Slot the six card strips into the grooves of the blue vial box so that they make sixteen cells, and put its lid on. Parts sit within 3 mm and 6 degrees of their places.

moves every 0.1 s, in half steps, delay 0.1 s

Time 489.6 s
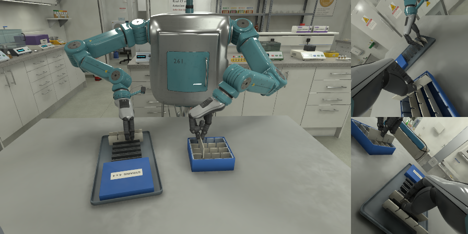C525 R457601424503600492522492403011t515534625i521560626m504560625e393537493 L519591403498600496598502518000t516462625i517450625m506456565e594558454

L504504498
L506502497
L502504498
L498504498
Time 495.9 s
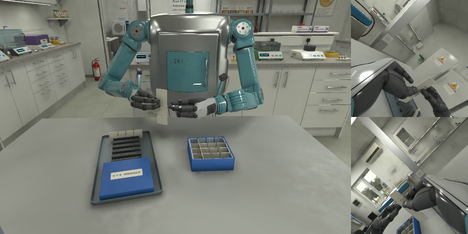C525 R485565416589499455455499411000t515540625i521554626m504554625e414578518 L498566411404501529529491595004t515467624i516440626m506456574e588583480

L477498507500502500500
L488500503
hold
L500500500
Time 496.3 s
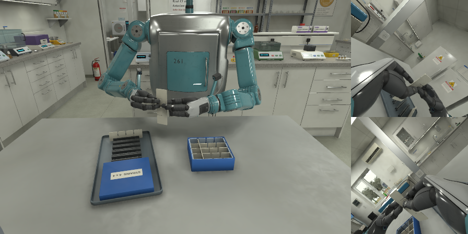C525 R485565416589499455455499411000t515540625i521554626m504554625e414578518 L493566412405500532532490594004t515467624i516440626m506456574e585583479

hold
Lt500498500i500503500
Lt500495500i500505500
hold
Lt500496500i501506500
Lt500496500i501506500
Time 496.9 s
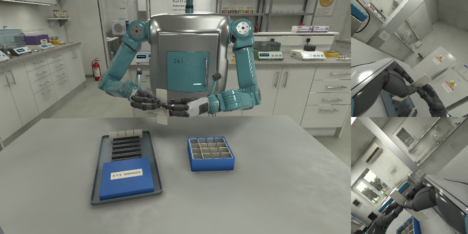C525 R485565416589499455455499411000t515540625i521554626m504554625e414578518 L493566412405500532531490594000t515464624i516444626m506456574e585583479

Lt500496500
Lt500496500i500503499
Rt500506498 Lt500497499i500505499
Lt501494498i501507498m500500497
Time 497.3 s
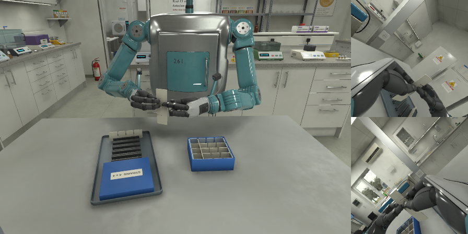C525 R485565416589499455455499411000t515540625i521554626m504554625e414578518 L493566412405500532531490594000t515461625i517448626m506456574e585583479

Lt501493497i501506498
Lt501492497i501508497m500500497
Rt500505498i500497499m500498499 Lt501493498m500500497
Rt500502500i500499500m500499500
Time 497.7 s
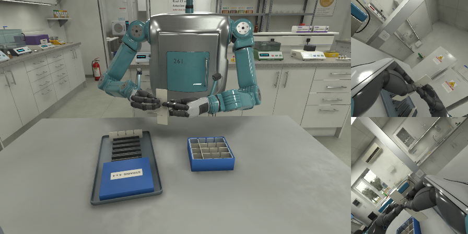C525 R485565417589499455455499411000t515540625i521553626m504554625e414578518 L493566412405500532531490594000t515462624i517449625m506456571e585583479

R498500500t500499500i500501500m500501500 Li501505499m500500497
Rt500499500i500502500
Rt500498500i500502500m500502500 Lm500500497
Rt500498500i500503500m500503500
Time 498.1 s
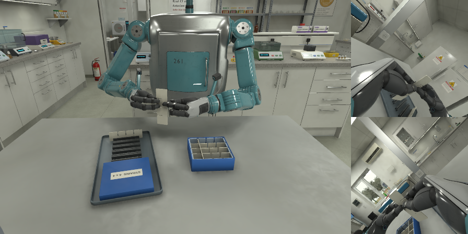C525 R485565417589499455455499411001t515539625i521555626m504555625e414578519 L493566412405500532531490594000t515462625i517449625m506456568e585583479

R496500504t500494500i500505500m500506500 L504500500
R478502515501498506500m500504500 L519500494494504497500
R458504523501496512500t500497499m500502500 L535502488489508491500
R458508521503492522500 L535506486482512486500
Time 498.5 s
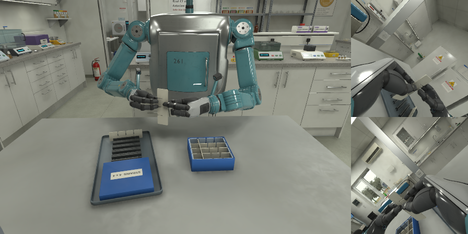C525 R483565418589501455455498411010t515534625i521559626m504560625e412577520 L494566412405501533532491594000t515461625i517449626m506456566e586583479

R467512514503490530500 L529510489476516483500
R475512507502490536500 L525510491472518483500
R479512506502490536500 L523512491472518481500
R483514508504490536500 L521512494474518481500
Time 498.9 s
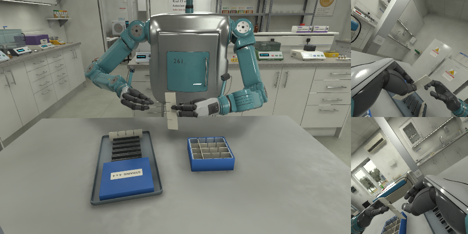C525 R476568421590520461462492408011t515534624i521560626m504560625e398564519 L501568410410518541542502591000t515461625i517449626m506456566e590579473

R483514508504488536500e457422473 L519512494474518481500
R483514508502488536500e465424474 L519510494472518481500
R481514508502490536500 L521510494472518481500
R483514508504490536500 L521510494474518481500
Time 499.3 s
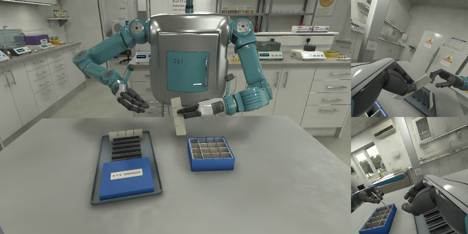C525 R472572423584543468472485405012t515534624i521560626m504560625e390549514 L505571409420538546554513583000t515461625i517449626m506456566e592574468

R485514506504490536500 L519512492474518481500
R485514506504488536500 L519510490471518479500
R485514508504488536500 L519510492471518479500
R483514510502490536500 L520510496474518481500
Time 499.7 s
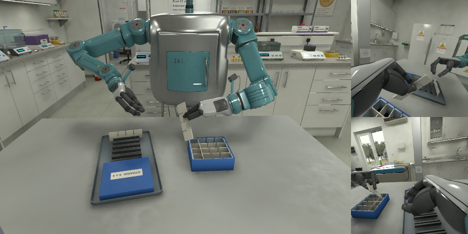C525 R468576425573564475484481403012t515534624i521560626m504560625e386538511 L510574407433558546567521572000t515461625i517449626m506456566e593569463

R485516510502490536500 L520512498474518481500
R487518508504488538500 L520512496472518481500
R487518508504488538500 L519512494472518481500t502492498m500499499
R487520508502488536500 L519512494474518481500
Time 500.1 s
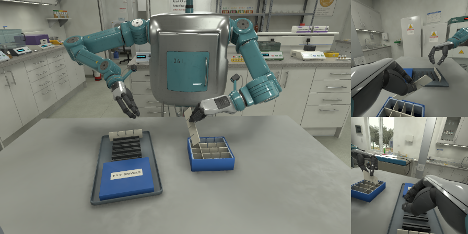C525 R464580427555582482496481402012t515534624i521560626m504560625e386533508 L515578406448575541578523557000t515461625i517449626m506456566e594565459

R487522510502490536500 L518512496474518481500
R489524509504490536500 L518514498474518481500
R489524507504490536500 L518514498472518481500
R487528508502490536500 L520514496472518481500
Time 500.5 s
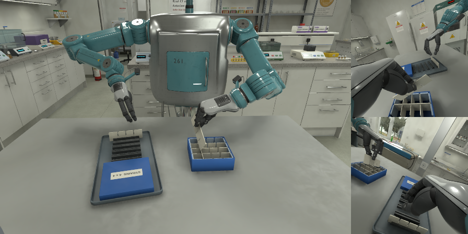C525 R460585429533594487509484402012t515534624i521560626m504560625e386532505 L520581405464588530588522542000t515461625i517448626m506455565e596561457

R487530510502490534500 L520514496474518481500
R489534509504490532500e509500475 L518516498474518481500
R491532507503492528500e509502477 L518516498474518481500
R492520503502496516500 L518516498476516483500
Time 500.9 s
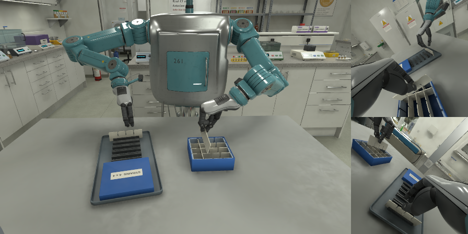C525 R457592431509599491519489402012t515534624i521560626m504560625e388532500 L524585404480597515595516526000t515460625i517448626m506455565e598559456

L514514498478514486500
L508510499487508491500
hold
hold
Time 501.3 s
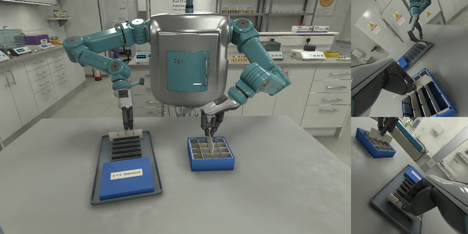C525 R455594432503600492522492403012t515534624i521560626m504560625e389533499 L528588403490600502599509514000t515460625i517448626m506455565e599559456

hold
R500514500 L498508502500496496500
R498530498 L498514504499494494500
R498532498 L498512500499496494500
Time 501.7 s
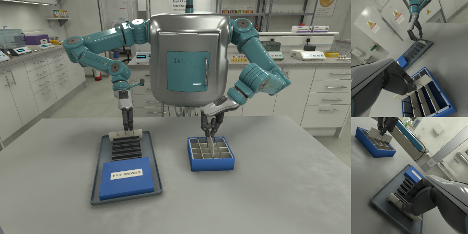C525 R455596432503600492522492403012t515534624i521560626m504560625e389533499 L528589403493600501598507516000t515460625i517448626m506455565e599559456

R502524500 L498506496
L496502498498498500500
R502504500 L498504502494500501500
R500500500 L502504504
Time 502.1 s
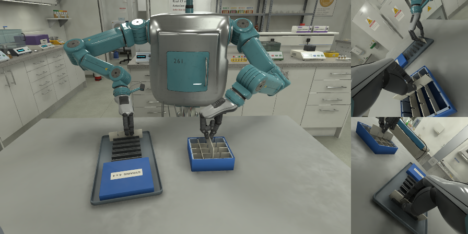C525 R455600431503600492522492403012t515534624i521560626m504560625e390536498 L527590403494600500598506518000t515460625i517448626m506455565e599559457

L506506501
L502504500
L496504500
L496504500
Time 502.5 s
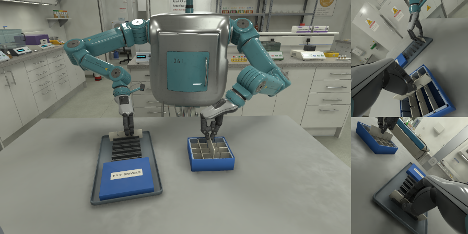C525 R455600431503600492522492403012t515534624i521560626m504560625e390536498 L528591403494600498598506517000t515460625i517448626m506455565e600560457

L500504500
hold
L502502500
hold
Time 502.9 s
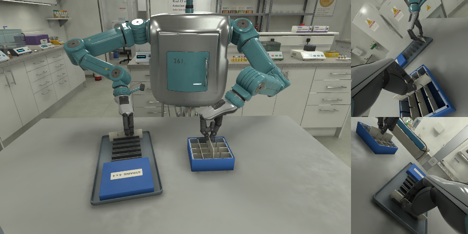C525 R455600431503600492522492403012t515534624i521560626m504560625e390536498 L528592403494600498598506517000t515460625i517448626m506455565e600560458

hold
Rt500502500i500496499m500498500 L500512502498498500500
Rt500505500i500493499m500495500 L502524502
Ri500494500 L502532502498500500500
Rt500504500i500495500m500495500 L500532500
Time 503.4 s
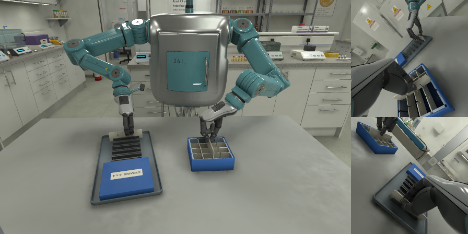C525 R455600431503600492522492403007t515535624i521557625m504558625e390536498 L528594403494600498598506518000t515460625i517448626m506455565e600561459

Rt500504500i500495500m500495500 L500528500
Rt500504500m500495500 L500518500
Rt501502499i500498499m500500499 L500508500
Rt501506498i500497498m500500499
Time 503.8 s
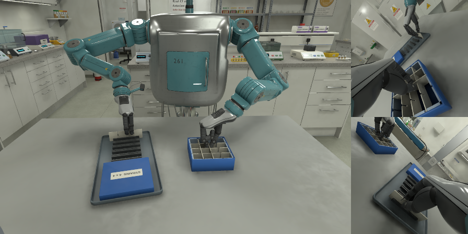C525 R455600431503600492522491403000t515538625i521552626m504553626e390536498 L528600403494600497598506517000t515460625i517448626m506455565e600563460

hold
Rt501507498i499495499m500497500
R500494500m500497499 Lt501494498i501505498
R500468500 L500502500t500498499i500502499
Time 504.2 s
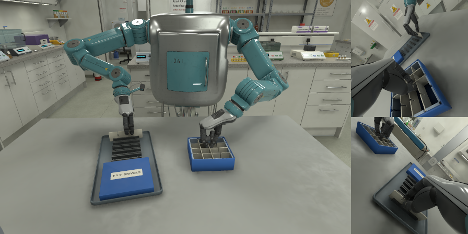C525 R455600431503600492522492403000t515539624i521553626m504554625e390536498 L528600403494600497598506517000t515460625i517448626m506455565e600563460

R502440498 L500504500t500501500i500499500
R506430495499504488500 L500502500t500502500i500499500
R511434493497508474500 Lt500502500i500498500
R515452492498510466500 L500498500t501503500i500498500
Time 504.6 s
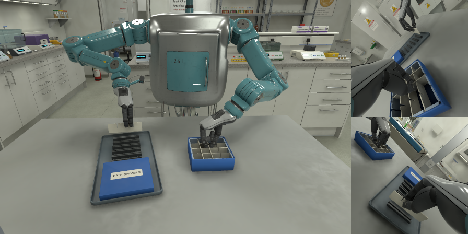C525 R456590431506599491521490403000t515539624i521552626m504553625e388532499 L528601403494600497598507517000t515462625i517446626m506455565e600563460

R517470490498510464500 L500492500t500505500i499494500m500500501
R519480490498510462500 L500468500502498504500i499494500m500500502
R519482488496512462500 L496446500509494507500m500503505
R519486490496512462500 L492446499516490512500m500502505
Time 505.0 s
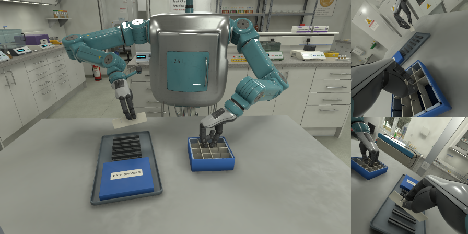C525 R461582429530595488510485402000t515539624i521552626m504553625e387531503 L528598403493600498598507518002t515466625i516442626m506455566e600563460

R521486488498510462500 L488460499524486517500m500500503
R521486488498510462500e501510506 L488474499529482521500m500500502
R521486488496512462500e501514506 L488480499529482521500m500500502
R521486490496512462500 L486482502527482521500m500500502
